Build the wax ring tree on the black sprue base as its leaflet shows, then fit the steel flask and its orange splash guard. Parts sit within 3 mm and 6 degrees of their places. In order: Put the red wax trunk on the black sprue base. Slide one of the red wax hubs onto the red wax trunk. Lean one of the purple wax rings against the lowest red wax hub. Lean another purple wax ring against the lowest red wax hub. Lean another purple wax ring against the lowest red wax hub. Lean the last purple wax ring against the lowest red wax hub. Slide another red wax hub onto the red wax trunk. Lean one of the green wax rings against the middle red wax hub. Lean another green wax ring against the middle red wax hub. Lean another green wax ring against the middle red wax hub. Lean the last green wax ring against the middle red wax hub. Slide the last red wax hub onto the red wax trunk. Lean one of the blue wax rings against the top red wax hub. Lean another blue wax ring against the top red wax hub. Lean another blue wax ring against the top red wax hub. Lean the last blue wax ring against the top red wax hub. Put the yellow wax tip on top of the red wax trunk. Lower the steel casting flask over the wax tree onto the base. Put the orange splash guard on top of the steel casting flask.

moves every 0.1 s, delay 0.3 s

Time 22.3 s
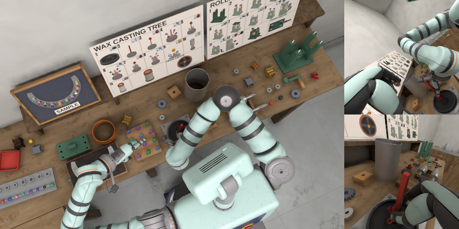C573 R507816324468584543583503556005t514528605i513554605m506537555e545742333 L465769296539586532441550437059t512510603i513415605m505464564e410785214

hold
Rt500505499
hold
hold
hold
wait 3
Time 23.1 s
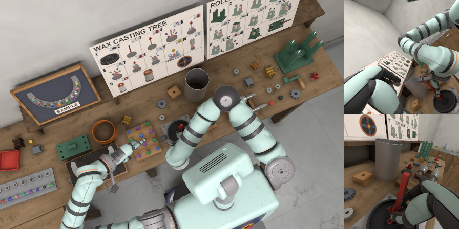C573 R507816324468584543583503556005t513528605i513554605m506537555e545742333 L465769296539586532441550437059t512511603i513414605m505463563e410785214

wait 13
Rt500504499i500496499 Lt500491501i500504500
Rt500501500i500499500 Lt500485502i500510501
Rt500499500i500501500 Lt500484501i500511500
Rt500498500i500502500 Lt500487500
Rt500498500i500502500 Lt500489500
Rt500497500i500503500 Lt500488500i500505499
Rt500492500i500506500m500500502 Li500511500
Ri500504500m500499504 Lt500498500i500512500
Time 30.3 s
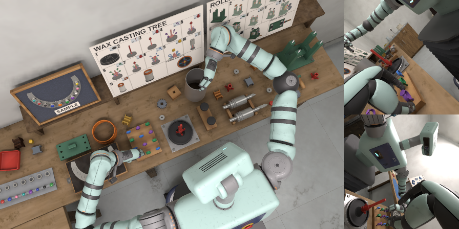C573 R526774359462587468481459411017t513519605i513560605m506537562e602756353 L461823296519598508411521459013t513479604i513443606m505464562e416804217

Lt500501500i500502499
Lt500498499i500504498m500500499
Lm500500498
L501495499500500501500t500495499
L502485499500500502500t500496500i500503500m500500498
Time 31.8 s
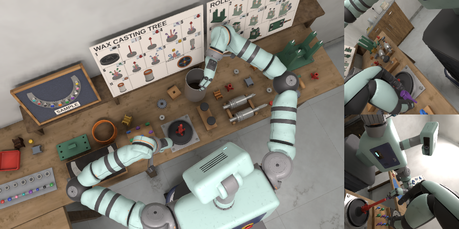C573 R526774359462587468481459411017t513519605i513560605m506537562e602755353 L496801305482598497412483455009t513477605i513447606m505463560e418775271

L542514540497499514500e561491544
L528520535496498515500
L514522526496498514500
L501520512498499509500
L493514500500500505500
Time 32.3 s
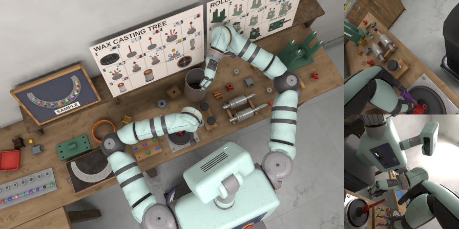C573 R527774359462587468481459411017t513519605i513560605m506537562e603755352 L519806326456589486423455455009t513477605i513447606m505463560e450765301

L494507497
hold
hold
L499500500497500500500
L498502500495500500500
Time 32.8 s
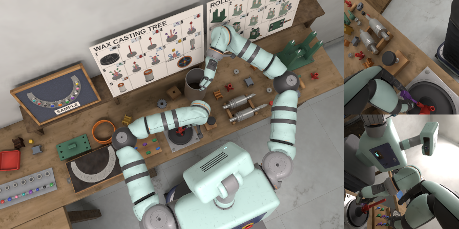C573 R526774359462587468481459411017t513519605i513560605m506537562e603755352 L518813329448584484428447455009t513477605i513447606m505463560e455766303

L497503499
L495503498499500501500
L495503498499499502500
L496504498498497504500
L497504499497496505500
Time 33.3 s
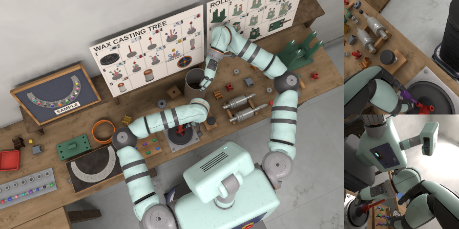C573 R527774359462587468481459411017t513519605i513560605m506537562e603755352 L517815329447583479429444458009t513477605i513447606m505463560e454767303

L498503500497496505500
hold
hold
hold
hold
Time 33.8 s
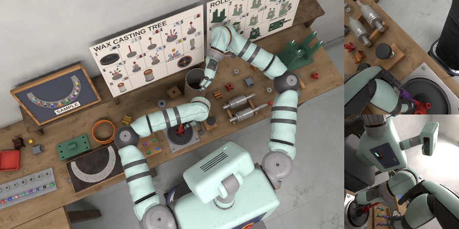C573 R527774359462587468481459411017t513519605i513560605m506537562e603755352 L515817329443578473435437457009t513477605i513447606m505463560e457766304

hold
L499499498
hold
hold
L498499498
L497500497
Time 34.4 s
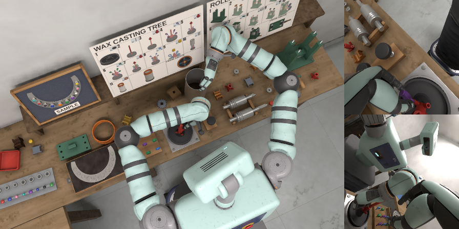C573 R527774359462587468481459411017t513519605i513560605m506537562e603755352 L515817329443578473435438457009t513477605i513447606m505463560e457766303

hold
hold
hold
Lt500498500i500502500
Lt500499500i500501500
Lt500501500i500499500
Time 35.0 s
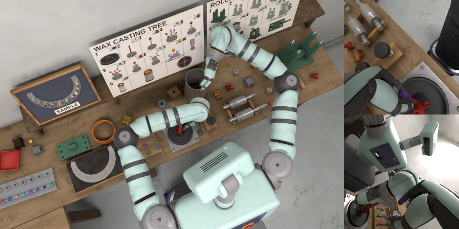C573 R527774359462587468481459411017t513519605i513560605m506537562e603755352 L515817328443578473435438457009t513477605i513447606m505463560e456766303

L499499499t500502500i500498500
Lt500503500i500497500
Lt500504500i500495500
Lt500504499i500494499m500500502
Lt500502499
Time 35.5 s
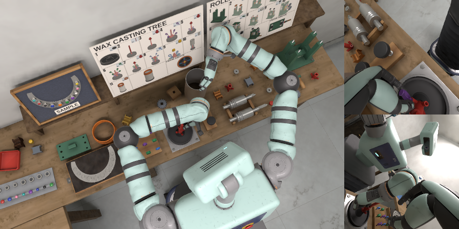C573 R527774359462587468481459411017t513519605i513560605m506537562e603755352 L514817328443578473435438457012t512479605i513445606m505463560e456766303

hold
Li500499500m500500501
L503493500
L510484503
L512471501502501496500
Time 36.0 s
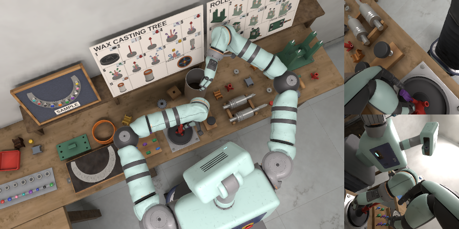C573 R527774359462587468481459411017t513519605i513560605m506537562e603755352 L514817328443578473435438457017t512482604i513440605m505463562e456766303

L509457494504502492500e493484496
L496451482505503489500e475484488
L479454468505503487500e458487478
L462468462504503487500e444499468
L450487463504503488500e438515458
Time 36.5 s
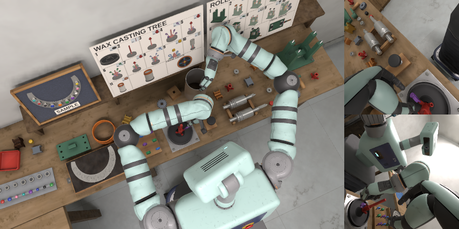C573 R527774359462587468481459411017t513519605i513560605m506537562e603755352 L518800326451585479428447456017t512482604i513439605m505463562e454757301

L444506470503503488500e437532448
L442520479503503488500e444544440
L443529487502503488500e455550435
L445532494502503489500e468548435
L450530499503503488500
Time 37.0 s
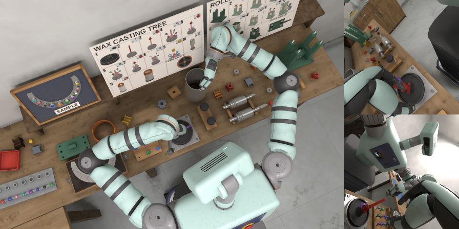C573 R526774359462587468481459411017t513519605i513560605m506537562e603756352 L493797310473596490415471457017t512482604i513439605m505463562e421768276

L457527501504504487500
L468523502504503488500
L481520501503502490500
L491515499502502493500
hold
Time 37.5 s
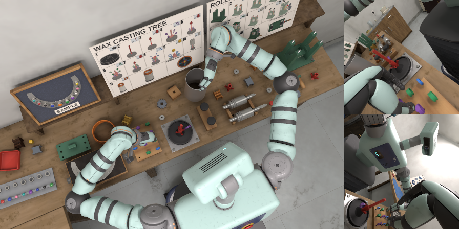C573 R526774359462587468481459411017t513519605i513560605m506537562e603755352 L469812310497600498408496461017t512482604i513439605m505463562e411789246

L501501499
hold
hold
hold
hold
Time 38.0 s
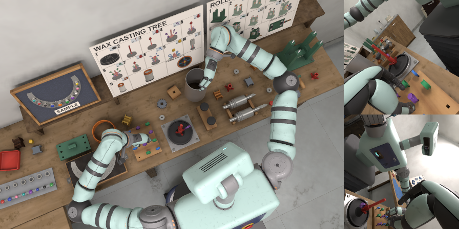C573 R526774359462587468481459411017t513519605i513560605m506537562e602755352 L467816310503600500407503463017t512482604i513439605m505463562e412794241

L501498500
hold
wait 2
L502503499500498501500
L503507500500496502500
L503509500500497502500
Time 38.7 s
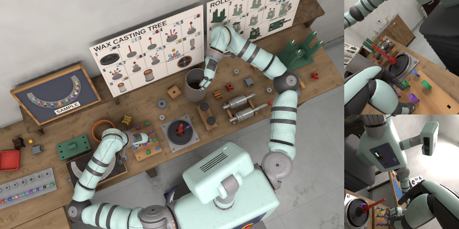C573 R526774359462587468481459411017t513519605i513560605m506537562e602755352 L467816310503600500407502463017t512482604i513439605m505463562e412793242

L501510499
L500509499
L501506499
L501502499
hold
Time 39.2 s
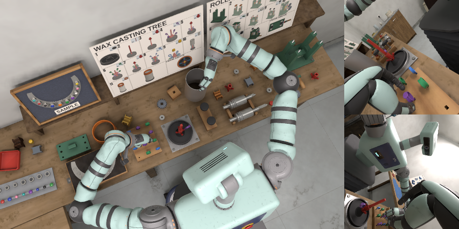C573 R526774359462587468481459411017t513519605i513560605m506537562e602755352 L468822310501600499409500459017t512482604i513439605m505463562e412796241

hold
Lt500498500i500502500
Lt500496500i500504500
Li500504500
Lt500496500i500505500
Lt500497500i500505500
Lt500497500i500505500
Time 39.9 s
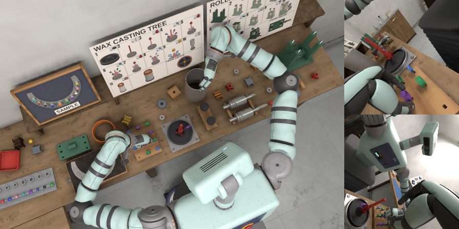C573 R526774359462587468481459411017t513519605i513560605m506537562e602755352 L468823310501600499409500459012t513478604i513443605m505463562e413797241

Lt500501500i500501500
Lt500499499i500502499m500500499
L500498500m500500498
L501490500500502501500t500496499i500503499
L503480499499506503500
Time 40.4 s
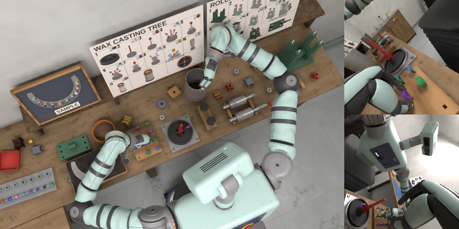C573 R526774359462587468481459411017t513519605i513560605m506537562e602755352 L468823310501600499409500459010t513478604i513446605m505463561e413797241

L508477498497516507500m500500499
L515478497495526510500
L523478497495530513500
L530478498496531514500e517477556
L535479499498531514500e524478557
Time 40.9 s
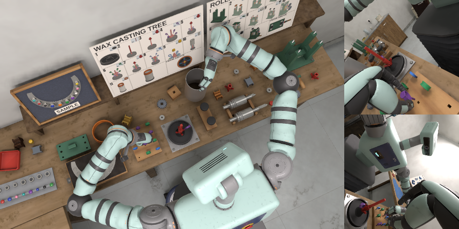C573 R526774359462587468481459411017t513519605i513560605m506537562e602755352 L471814310490599496402490482009t512477604i513446605m505463560e412788252

L538482500500531514500
L540487501502530513500
L540492502503530513500
L539497500505530512500
L538502498506530511500
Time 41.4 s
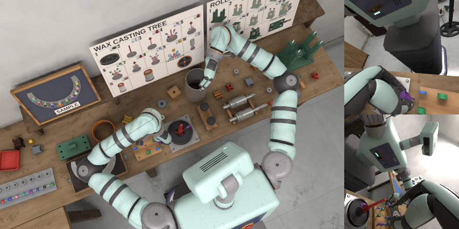C573 R526774359462587468481459411017t513519605i513560605m506537562e603755352 L489805310464593508415464538009t512477604i513446605m505463560e426774282

L534506496508531511500e541499528
L529510494510531510500
L521512494510530508500
L513512497510528507500e517503508
L505511501508521504500
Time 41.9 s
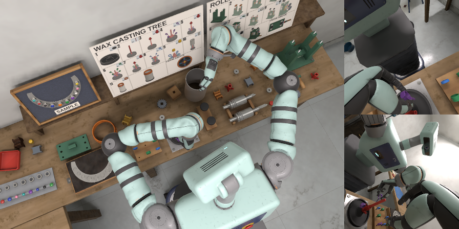C573 R527774359462587468481459411017t513519605i513560605m506537562e603755352 L508807311458580543459441570009t512477604i513446605m505463560e449769300

L499509505506513502500
L497506503503506501500
L498501500
hold
hold
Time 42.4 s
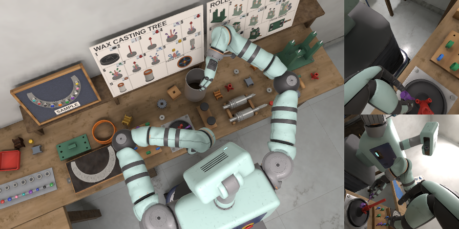C573 R527774359462587468481459411017t513519605i513560605m506537562e602755352 L511813313471570565489430571009t512477604i513446605m505463560e453773302

hold
hold
L499499499
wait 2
L500501499505500501500
L500503500508499502500
L499503501506499502500
L498503502
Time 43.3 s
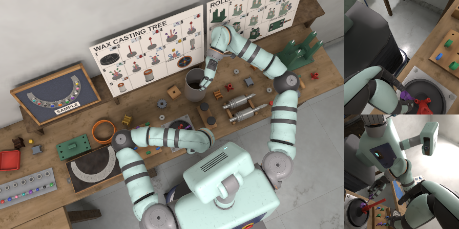C573 R527774359462587468481459411017t513519605i513560605m506537562e603755352 L511813313470568567489428569009t512477604i513446605m505463560e453773302

L498504502503501501500
L498505502505501501500
L499504501505501501500
L499502499505501501500
L499500499504500501500
